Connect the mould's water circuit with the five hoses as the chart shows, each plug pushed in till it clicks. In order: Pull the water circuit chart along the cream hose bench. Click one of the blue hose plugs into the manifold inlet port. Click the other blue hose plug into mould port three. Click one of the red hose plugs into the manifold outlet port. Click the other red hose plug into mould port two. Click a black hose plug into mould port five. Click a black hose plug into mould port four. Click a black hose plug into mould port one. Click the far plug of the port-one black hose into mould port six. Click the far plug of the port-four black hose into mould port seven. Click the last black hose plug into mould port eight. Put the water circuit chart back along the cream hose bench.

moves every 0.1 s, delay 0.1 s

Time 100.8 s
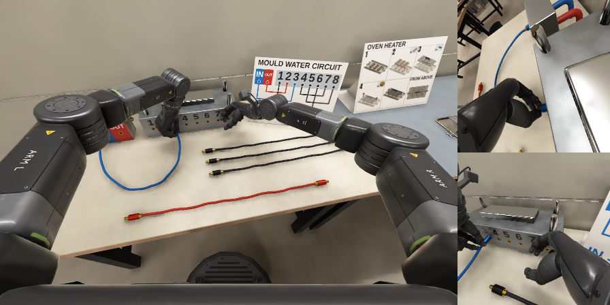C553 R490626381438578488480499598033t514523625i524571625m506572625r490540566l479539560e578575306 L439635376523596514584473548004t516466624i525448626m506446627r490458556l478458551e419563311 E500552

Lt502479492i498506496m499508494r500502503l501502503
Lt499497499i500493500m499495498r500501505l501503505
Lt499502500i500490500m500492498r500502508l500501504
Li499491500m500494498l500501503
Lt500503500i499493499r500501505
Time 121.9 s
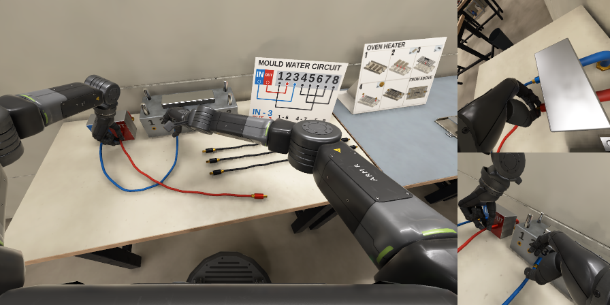C553 R438625372455589511451465580033t514523625i524571625m506572625r490540566l479539560e541577311 L385635367523596513584473548003t514464624i525447626m506445626r490458556l478458551e389556299 E500552

L503500498
Lt506458477i493522489
Lt504466484i495516492m499516490r500500502l500501501
Lt502487495i498503497m500504496r500501504l501502503
Lt500501500i500492500m500495499r500501506l501502507
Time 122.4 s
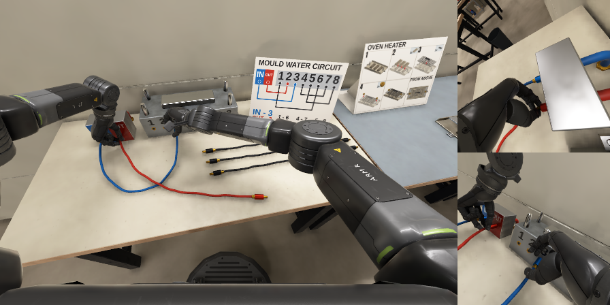C553 R438625372455589511451466580033t514523625i524571625m506572625r490540566l479539560e541577310 L385635365523596514584473548004t515465624i525447626m506445626r490458556l478458551e387555296 E500552

Lt500504500i499491500m499494499r500501504l500501504
L501499499
Lt500504500i498497500m500498499r500500502l500500502
Lt500501500i499500500
Lt500502500i499498500m500498500r500500502
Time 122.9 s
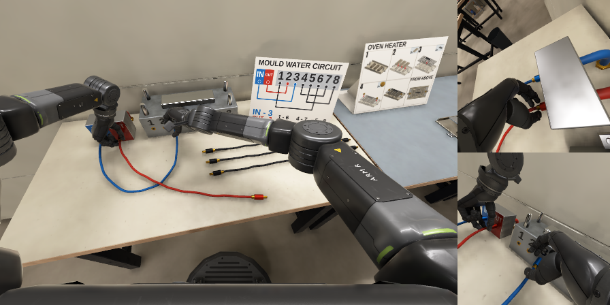C553 R438625371455589511451466580033t514523625i524571625m506572625r490540566l479539560e541577310 L386635365523596514584473548015t515468624i525438626m506438625r490459562l478460557e387555296 E500552

Lt500506500i500494499m500494500r500500502l501500501
Li500494499l501500501
Lt500504500i500496500
L501498499r500501501
L501495499
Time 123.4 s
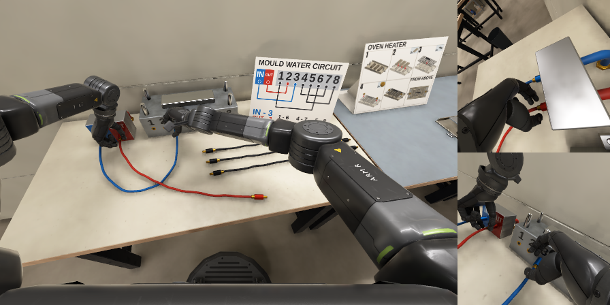C553 R438625371455589511451466580033t514523625i524571625m506572625r490540566l479539560e541577310 L386635365523596514584473548027t515474624i524432625m506432625r490459565l479461559e387555296 E500552

L501490500
L501482500
L500476501
L500482501
L501491500
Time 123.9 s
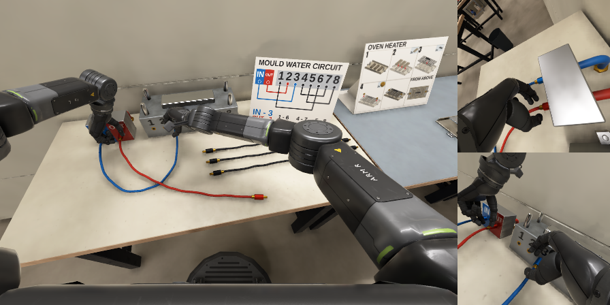C553 R438625371455589511451466580033t514523625i524571625m506572625r490540566l479539560e541577310 L386629366523596514584473548028t515474624i524432625m506432625r490460566l479461559e386552295 E500552

hold
hold
hold
R508494498 L502495496t500501500i500499500
R517487498 L505491492500502501500t500502500i500498500m500498500
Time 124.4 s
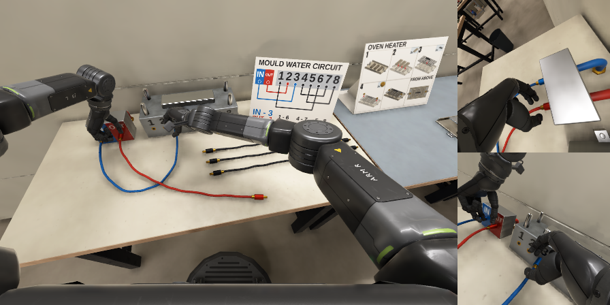C553 R438625371455589511451466580033t514523625i524571625m506572625r490540566l479539560e541577310 L386628366523596514584473548028t515474624i524432625m506432625r490460566l479461559e387551295 E500552

R531478499 L513487488501505501500
R540472498 L523487484502509501500i500499500
R548467498 L533491482502513502500
R549465498 L539496482502517503500
R550464499 L543499483502520503500
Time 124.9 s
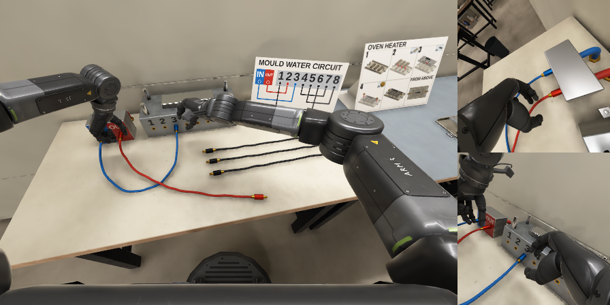C553 R456613371455589511451465580033t514523625i524571625m506572625r490540566l479539560e558571312 L396623359523597513590474534031t515476624i524430625m506430625r490460566l479461559e382547291 E500552

R549465499 L543500483503520502500e500493499
R544469498 L544501482503520502500e503492502
R536473498 L544501481503520502500
R524483498 L544501481502520503500
R513489499 L544499482502519503500
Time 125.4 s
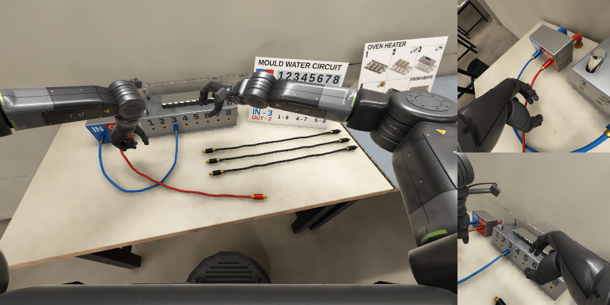C553 R476598371455589511451465580033t514523625i524571625m506572625r490540566l479539560e579559309 L417624351522597510598478499031t515476624i524430625m506430625r490460566l479461559e381544291 E500552

L544500482503520503500
L543500482503520502500
L544500482503520502500
R501498499 L544500482502519503500
L544500481502520503500
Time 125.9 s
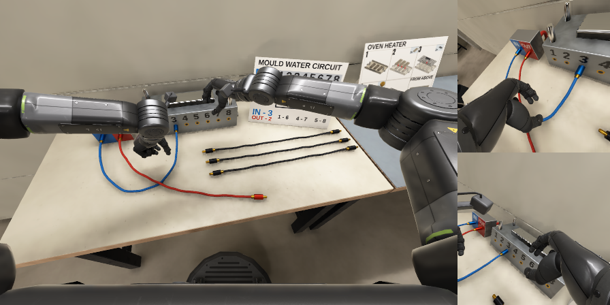C553 R478597371455589511451466580033t514523625i524571625m506572625r490540566l479539560e582557308 L439624342520598507592484465031t515476624i524430625m506430625r490460566l479461559e387544295 E500552

L544500481503520503500
L543501481503520502500e526498516
L544501481503520502500
L543501481503519502500
L544501481503519503500
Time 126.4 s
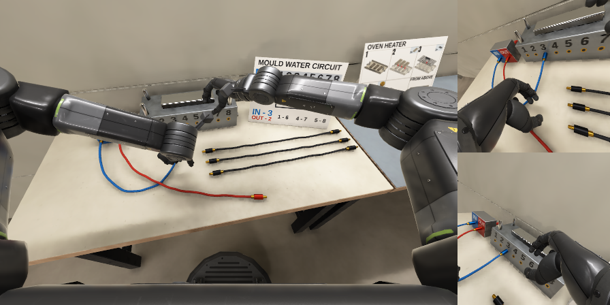C553 R478597371455589511451466580033t514523625i524571625m506572625r490540566l479539560e581556308 L461625333517598505575490435031t515476624i524430625m506430625r490460566l479461559e399543304 E500552

L544500482503520503500
L544500482503520503500
L543500482502520502500
L543501482502520502500
L543500482503520503500
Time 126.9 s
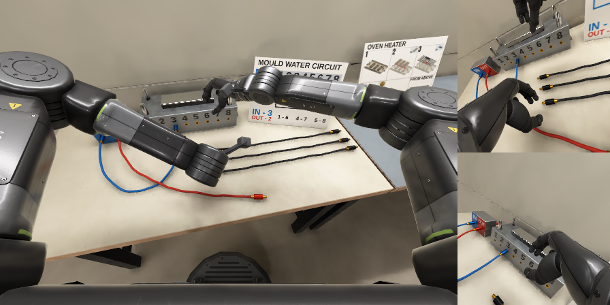C553 R478597371455589511451466580033t514523625i524571625m506572625r490540566l479539560e581556308 L482626324514599504549497413031t515476624i524430625m506430625r490460566l479461559e416544311 E500552

L543501482503520503500
L543502482503520502500
L542504482503519502500
L539508483503519502500
L535511484502518502500
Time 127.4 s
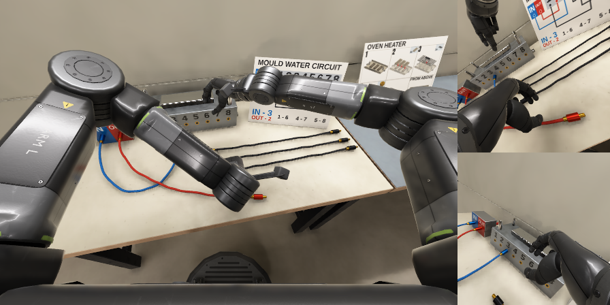C553 R478597371455589511451466580033t514523625i524571625m506572625r490540566l479539560e581556308 L504628315510599505516504401031t515476624i524430625m506430625r490460566l479461559e435545314 E500552

L526510488502514502500e520511500
L517507492502509501500e510516500
L508504496501504500500e503513500
Le500507500
L499498499
